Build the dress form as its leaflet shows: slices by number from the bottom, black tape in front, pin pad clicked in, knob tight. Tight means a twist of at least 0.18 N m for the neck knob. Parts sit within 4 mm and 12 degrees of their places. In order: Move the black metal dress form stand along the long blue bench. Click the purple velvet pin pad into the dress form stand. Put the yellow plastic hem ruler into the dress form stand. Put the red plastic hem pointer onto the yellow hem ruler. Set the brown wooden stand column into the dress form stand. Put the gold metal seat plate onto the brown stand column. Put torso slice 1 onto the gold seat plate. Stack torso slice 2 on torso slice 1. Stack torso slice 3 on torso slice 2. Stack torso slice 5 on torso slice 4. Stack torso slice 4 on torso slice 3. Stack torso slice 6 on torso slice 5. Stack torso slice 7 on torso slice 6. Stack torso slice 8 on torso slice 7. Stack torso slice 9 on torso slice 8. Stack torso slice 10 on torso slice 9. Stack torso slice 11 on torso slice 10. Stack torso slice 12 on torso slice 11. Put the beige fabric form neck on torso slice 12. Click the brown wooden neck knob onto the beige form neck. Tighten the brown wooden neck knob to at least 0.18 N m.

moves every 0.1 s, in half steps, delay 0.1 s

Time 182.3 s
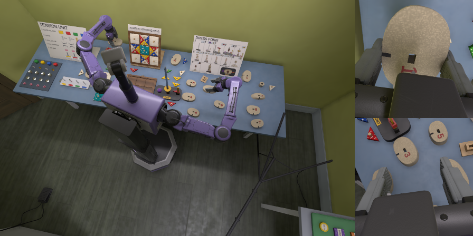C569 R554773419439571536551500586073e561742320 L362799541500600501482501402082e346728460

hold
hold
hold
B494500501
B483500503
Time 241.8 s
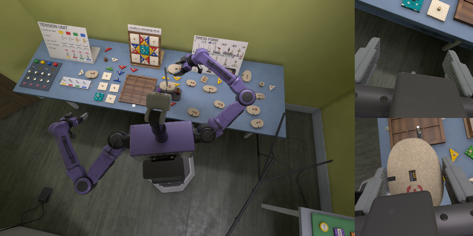C569 R493738430430571512517500599079e592718366 L334772362500571571600500501094e375756253

R421470536e433474548
R419504526e442486542
R424518519e449492537
R447520513
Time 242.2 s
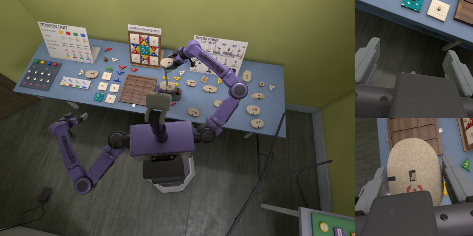C569 R481732436430571512517500599079e581712373 L334773362500571571600500501094e375756253

R469514507
hold
R498502500
hold
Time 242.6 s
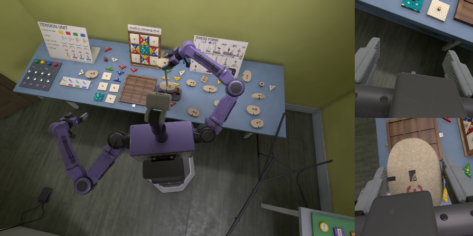C569 R476735437430571512517500599079e577712376 L334773362500571571600500500094e375756253

hold
R500516498
R501530496
R501540496
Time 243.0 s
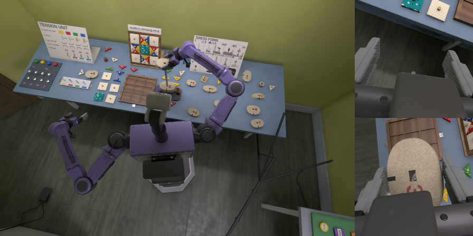C569 R476735437430570512517500599079e577712376 L334772362500571571600500500094e375756253

R502538498
hold
R500514500
hold
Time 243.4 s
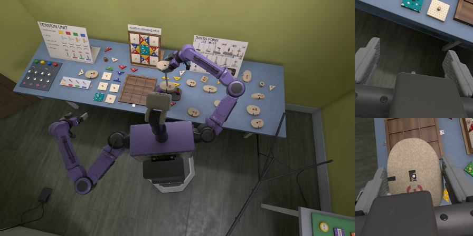C569 R476741436430570512517500599079e578713376 L334772362500571571600500500094e375756253

hold
hold
R502518500
R502536500
R502552500
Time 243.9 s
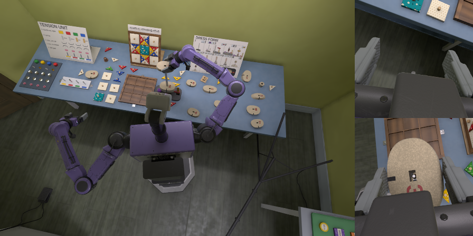C569 R476741436430570512517500599079e578714377 L334772362500571571600500500094e375756253

R500560500
R502578500
R502592500e510536509
R504610499e512546510
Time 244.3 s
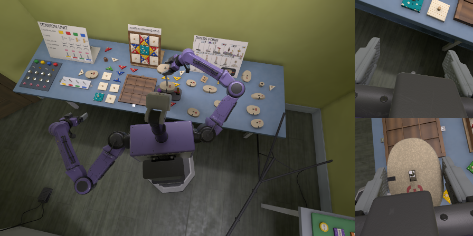C569 R476749436430570512517500599079e579716377 L334773362500571571600500500094e375756253

R504620499e510548511
R504624497e506544511
R504626497e504546512
R502628498e500550514
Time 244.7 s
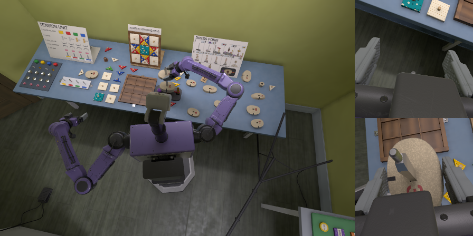C569 R476765436430570512517500599079e581723379 L334773362500571571600500500094e375756253

R502626498
R502618500
R502604500
R502582500
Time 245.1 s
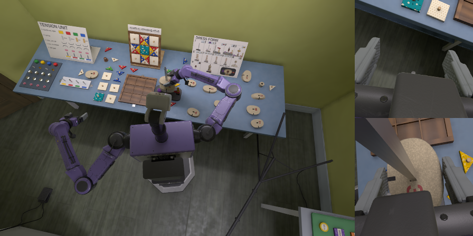C569 R476787436430570512517500599079e581731381 L334772362500571571600500500094e375756253

R502560498
R502536500
hold
R502508500
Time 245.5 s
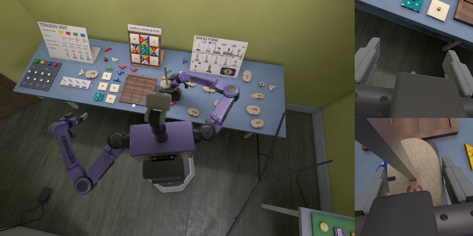C569 R476798436430570512517499599079e580735382 L334773362500571571600500500094e375756253

hold
hold
R502502500500500500515
hold
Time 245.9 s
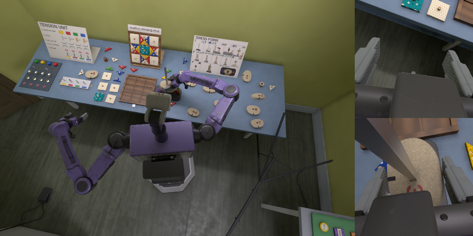C569 R476798436430570512517499599079e579735383 L334773362500571571600500500094e375756253

hold
hold
R504496499
R528482495
R557466490500500498489
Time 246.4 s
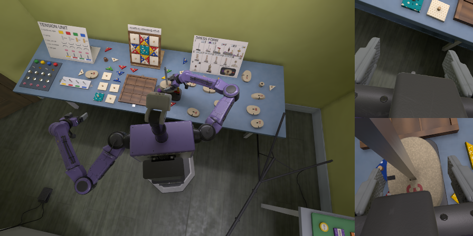C569 R476799436430570512517499599094e580736382 L334772362500571571600500500094e375756253

R591456489500502498500
R614462493497502494500e572496435
R625492509496506489500e558504446
R631526529495508483500e540510461
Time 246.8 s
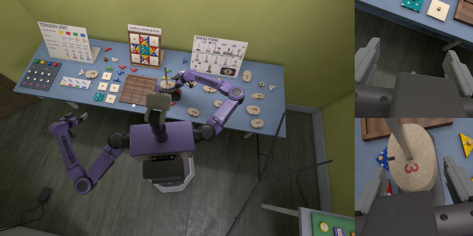C569 R485794435431571513518499598083e587734376 L334773362500571571600500500094e375756253

R629554545492510477500e519508481
R629568553492512475500e509512492
R629572555491512473500e502512500
R629572553491512473500e499514504
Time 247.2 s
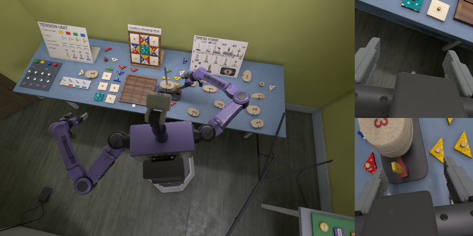C569 R506799441439578514522500597083e593735371 L334773362500571571600500500094e375757253

R631574553493512473500
R626572552493512473500
R613564546494512475500
R594552539494510479500
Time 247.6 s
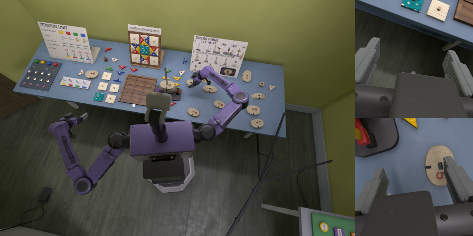C569 R524808448449585514528501596083e592737372 L334772362500571571600500500094e375756253

R563534524
R535518512
R513506506
hold
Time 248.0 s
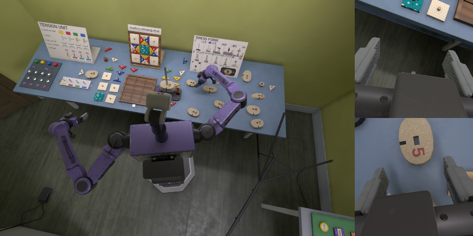C569 R538816454459590513532501595083e591738374 L334772362500571571600500500094e375756253

hold
hold
R483508509504500510500
R466516516508500523500
R449526525514500536500
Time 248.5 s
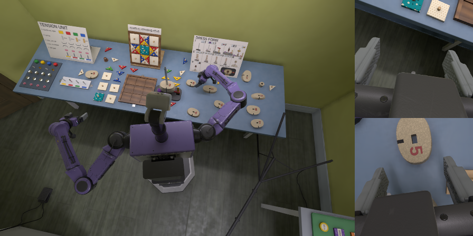C569 R538817455459590514533500595083e590739374 L334772362500571571600500500094e375756253

R442530528518500544500
R442536528517500542500
R449540525515500538500
R464548516511500527500
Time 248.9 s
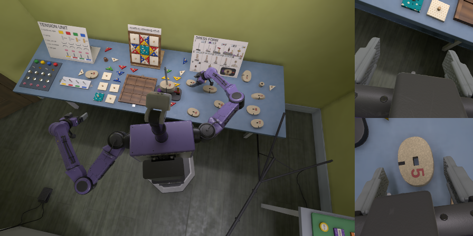C569 R531820458445581519532500595083e589746375 L334772362500571571600500500094e375756253

R479552510
R490542504
hold
hold
